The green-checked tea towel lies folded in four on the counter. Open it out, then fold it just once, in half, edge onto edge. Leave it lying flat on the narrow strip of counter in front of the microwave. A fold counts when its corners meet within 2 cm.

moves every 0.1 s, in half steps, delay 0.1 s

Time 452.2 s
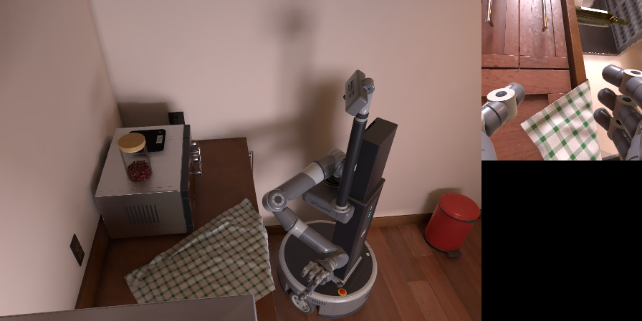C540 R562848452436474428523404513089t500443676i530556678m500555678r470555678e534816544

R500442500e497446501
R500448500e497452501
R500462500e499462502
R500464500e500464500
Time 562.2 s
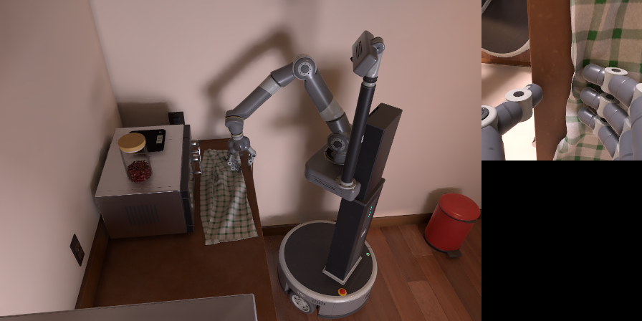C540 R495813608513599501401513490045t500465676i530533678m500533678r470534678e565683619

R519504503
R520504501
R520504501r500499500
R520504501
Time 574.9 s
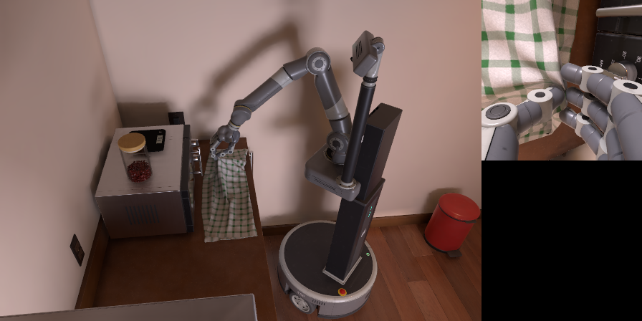C540 R463792603454589494412453490000t500491674i530507676m500514678r470508677e578675616

R488506496500500504500
R484508496499500506500
R482510495501500507500
R480510494501500507500
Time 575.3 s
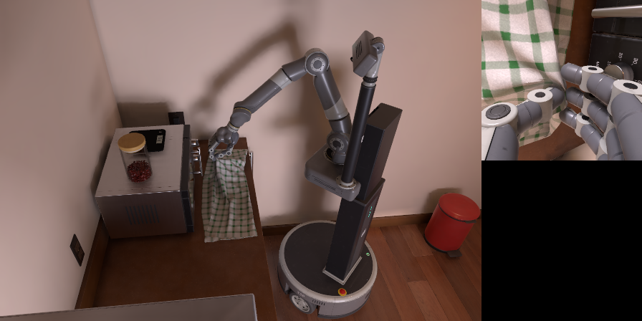C540 R461793603451587494414451490000t500491674i530507676m500514678r470508677e577676615

R480512494501500507500
R481512497501500507500
R483512498498500508500
R482512500498500508500
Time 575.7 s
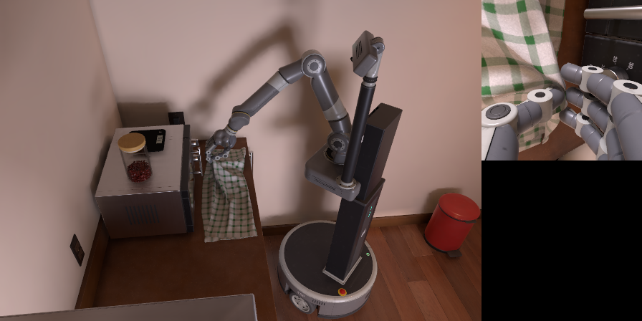C540 R457795602447585495416447489000t500491674i530507676m500514678r470508677e573677614

R483516498500500509500
R484520496501500507500
R486520497499500506500
R485520499499500506500
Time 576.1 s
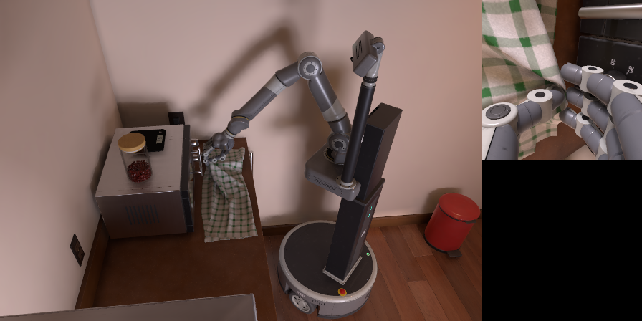C540 R452799601442581494419442490000t500491674i530507676m500514678r470508677e569679613

R489520499500500504500
R493518496500500504500r500499500
R498518499
R497518501
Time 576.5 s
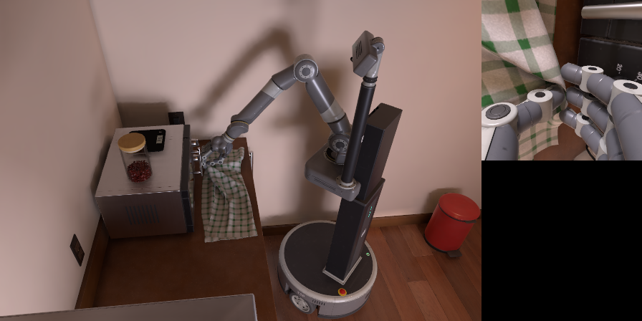C540 R450803601439579494421439490000t500491674i530507676m500514678r470508677e565681611

R499520502
R502520501t500506498
R503516499t500504499m500494498r500501500
R502510501t500501500i500502501m500495499r500502501
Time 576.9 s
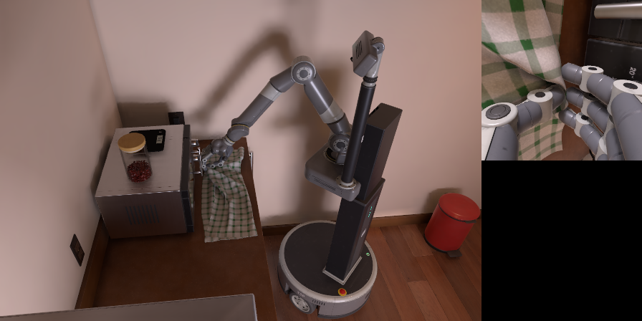C540 R450807601439579493422438490000t500491674i530507676m500514678r470507677e562682610

R500504500
Rt500501500
R500500500
hold
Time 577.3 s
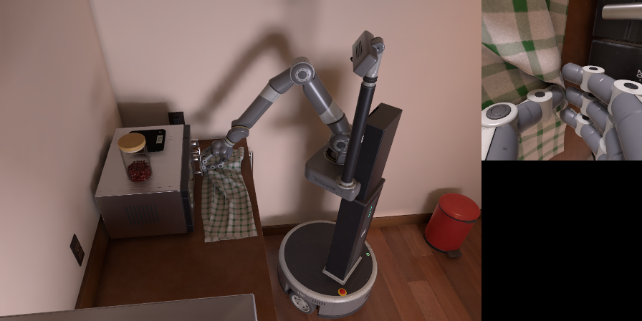C540 R450809601439579494422438490000t500490674i530509677m500514679r470509677e561683609

Rt500502499
R503496499501502498500t500503499i500499500m500495498
R503490499
R504482500500500496500
R507478504501500494500
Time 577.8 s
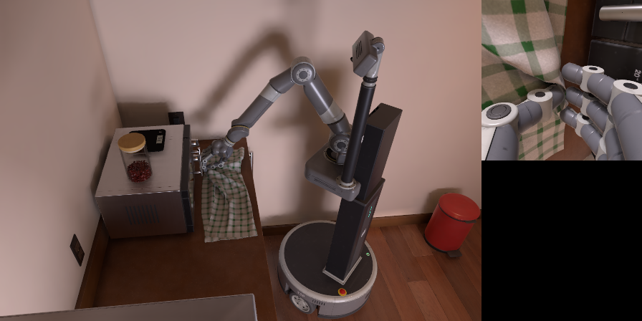C540 R450808600440579494421439490000t500490675i530508677m500514679r470509677e562682608

R509472505501500494500t500503499m500494498r500499500
R511472501499500493500
R510476503500500491500
R510482503500500491500e513496523
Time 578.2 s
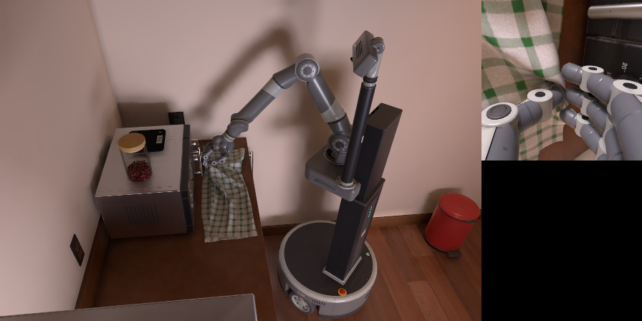C540 R452802601444582495418443490000t500490675i530508677m500514679r470509677e567680612

R511486501500500491500
R513488505500500491500
R516490504500500491500
R520492506501500489500
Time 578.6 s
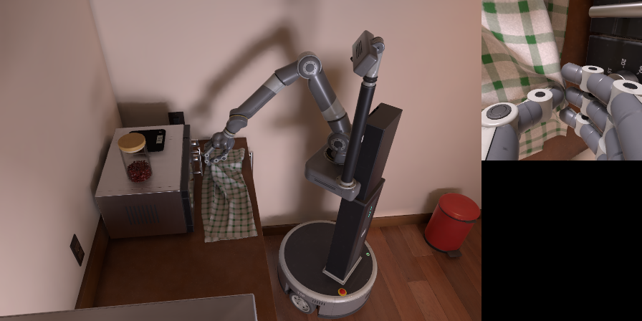C540 R455799602449586495415448490000t500490675i530508677m500514679r470508677e569679615

R521492504501500489500
R520492506501500489500
R521492504500500491500
R518494505500500491500
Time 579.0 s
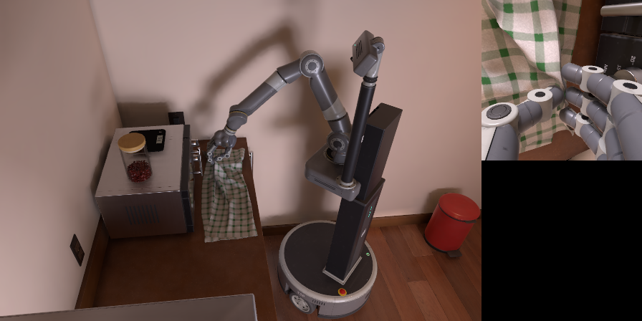C540 R460797603456590496411456490000t500490675i530508677m500514679r470508677e572678616

R512496502
R506498501500500496500
R504498500
hold
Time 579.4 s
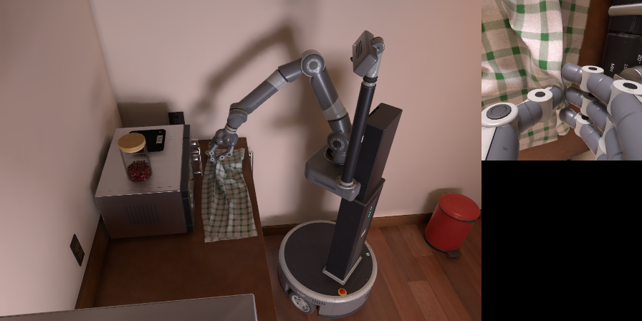C540 R462797603460591496409460490000t500490675i530508677m500514679r470508677e573678617

hold
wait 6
R496504500
R491508500501500503500
R488514498500498504500
